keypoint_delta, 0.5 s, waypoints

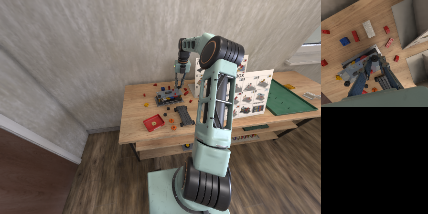R 141 494 669, 0 100 0, 100 0 1, 23. Base. Head -8 48. Camera 605, 0 74 67, 100 0 0

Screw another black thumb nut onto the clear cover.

R500502500513500500487500500 E501499
